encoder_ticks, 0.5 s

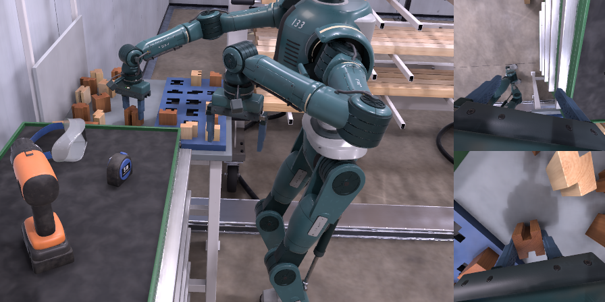R joints 75 19 -88 52 -100 79 -27, 596 -167 41, 0 -1 -100, 87 -49 1, 46. L joints 109 88 -96 133 -81 99 -64, 300 340 233, 0 0 -100, 94 -34 0, 110. Torso joints 460. Base. Camera 408 1358 825, -7 -85 -52, -100 6 4
2901,2265,1050,2640,908,2951,1745,46,3285,3051,953,3563,1127,3169,1314,110,460,0,0,2048

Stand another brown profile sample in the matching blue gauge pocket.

2933,2365,1067,2768,924,2998,1841,41,3285,3050,954,3563,1128,3170,1315,110,460,0,0,2048
